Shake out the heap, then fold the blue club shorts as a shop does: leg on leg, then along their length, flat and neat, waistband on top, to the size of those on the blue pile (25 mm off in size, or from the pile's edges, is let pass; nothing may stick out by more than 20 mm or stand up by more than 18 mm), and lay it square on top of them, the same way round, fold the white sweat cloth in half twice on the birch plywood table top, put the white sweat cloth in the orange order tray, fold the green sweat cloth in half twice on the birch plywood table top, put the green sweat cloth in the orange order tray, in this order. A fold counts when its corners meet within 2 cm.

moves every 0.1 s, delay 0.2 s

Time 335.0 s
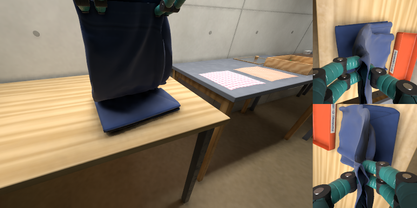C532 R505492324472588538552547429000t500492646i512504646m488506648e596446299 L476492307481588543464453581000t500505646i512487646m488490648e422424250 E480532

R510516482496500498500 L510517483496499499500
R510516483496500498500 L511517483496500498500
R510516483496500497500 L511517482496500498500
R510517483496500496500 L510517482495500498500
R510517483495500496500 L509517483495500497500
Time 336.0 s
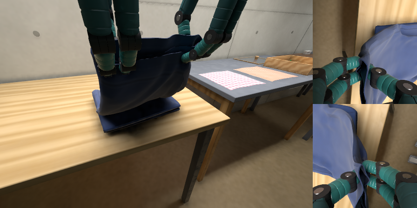C532 R516511305482595524556530423000t500492646i512504646m488506648e601452298 L488511288488595527460470587000t500505645i512487646m488490648e426432257 E480532

R507515487496500497500 L507514488495500498500
R506511490497499498500 L505511491
R504507493498500498500 L504507494498500499500
R502503497499500499500 L502503497
Re500497499 L500501499
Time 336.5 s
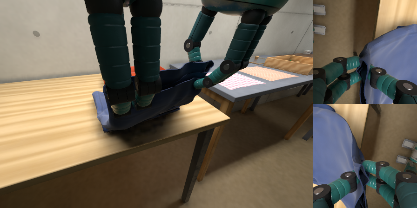C532 R520519298487598517558522422000t500492646i512504646m488506648e601454299 L492518281491598520459478589000t500505645i512487646m488490648e427436259 E480532

hold
hold
hold
hold
hold
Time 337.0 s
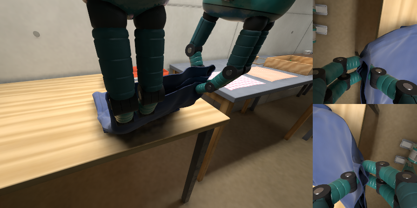C533 R521523298488598517558521421000t500492646i512504646m488506648e602458299 L492523282492598519459479589000t500505645i512487646m488490648e428440260 E480532

R497494504501500501500 L497494504501501501500
R494488509502501502500 L494488509503501501500
R491482515504501503500 L490481515505500502500
R488478519505501503500 L487477519506501502500
R486474521505501504500 L485473522506501503500
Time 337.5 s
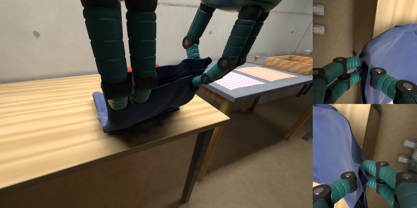C533 R518517303484596521557526422000t500492646i512504646m488506648e601456299 L489517287490596524461474588000t500505645i512487646m488490648e426438258 E480532

R484473523506501504500 L483472524507501503500
R483472524507501504500 L482471525507501503500
R482472523507501505500 L481471525507501504500e492486489
R483472523506501505500e491489502 L482472524508501504500e494486489
R483473523506501504500 L482473525508501504500e494489490
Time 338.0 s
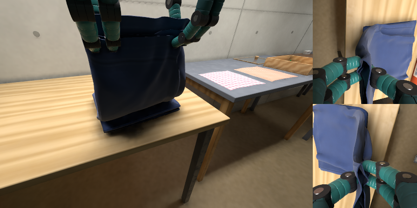C533 R509502316477592532552539424000t500492646i512504646m488506648e597452301 L479501300485592537465460585000t500505645i512487646m488490648e421431253 E480532

R483472523507501504500 L482473525507501503500e493491490
R482473524507501505500 L481473525508502503500
R483474524507501505500 L480474525508502503500
R482473524508502505500 L481473525508501503500
R482472524508502505500 L481473525509501503500
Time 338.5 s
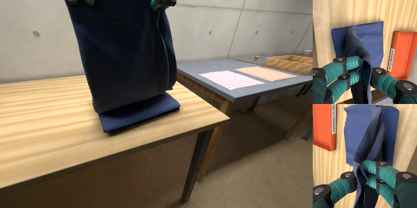C532 R499484329471585544547552429000t500492646i512504646m488506648e590444301 L468483314481585549469447579000t500505645i512487646m488490648e417423247 E480532

R481472523508501505500 L481473525509502504500
R482473523508501505500 L480473526509502503500
R482474524508502505500 L480474526508501503500
R481474525508502505500 L480475526508501503500e498496495
R480475525508502505500 L481475526509502503500
